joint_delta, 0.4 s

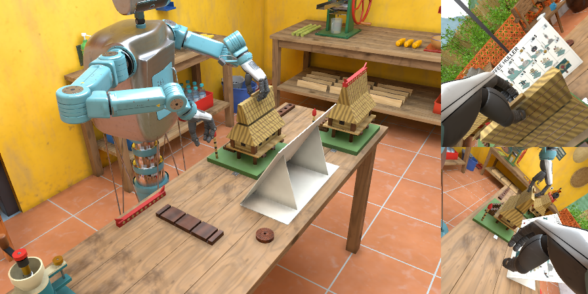R joints 97 86 -95 123 104 -52 -28, 395 -299 992, 0 0 -100, 52 85 0, 26, tips 15 26 125, 24 67 126, 7 67 126. L joints 74 13 -58 101 40 -95 46, 520 -3 1037, 1 2 -100, -93 37 0, 19, tips 15 -28 124, 23 -63 125, 6 -63 125. Torso joints 313. Base. Camera 820 -1407 1641, -27 82 -50, 96 28 -5

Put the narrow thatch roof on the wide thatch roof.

Rt500499500i500500500m500500500 L490503494498492512499485t501482495i499508497m500508497 B500500500
